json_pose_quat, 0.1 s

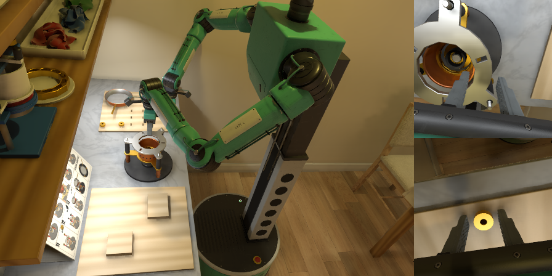R 422 -345 24, 0 0 -100, 0 100 0, 44. L 531 -56 162, 1 0 -100, -10 -100 0, 42. Base. Camera 562 965 1015, -21 -73 -65, -98 15 14
{"right": {"position": [0.422, -0.345, 0.024], "rotation": [0.002, -0.001, -1.000, -0.001], "gripper": 0.044}, "left": {"position": [0.531, -0.056, 0.162], "rotation": [0.002, -0.999, 0.048, -0.003], "gripper": 0.042}, "base": [0.000, 0.000, 0.000]}

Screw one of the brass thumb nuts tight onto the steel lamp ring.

{"right": {"position": [0.422, -0.346, 0.024], "rotation": [0.002, -0.001, -1.000, 0.000]}, "left": {"position": [0.530, -0.051, 0.193]}}
